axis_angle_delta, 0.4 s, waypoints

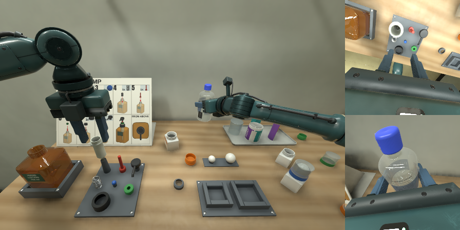R 654 -198 209, 91 24 -35, 26 -97 0, 63. L 412 170 240, 0 0 -100, -1 -100 0, 42. Base. Head -5 30. Camera 120 -8 464, 86 -8 -50, -9 -100 0

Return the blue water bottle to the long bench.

right position: 2.7 -1.4 -5.2; rotation: 0.00 -0.06 -1.00 5.3; gripper: 5.3
left position: 0.0 0.0 0.0
base: 0.0 0.0 0.0
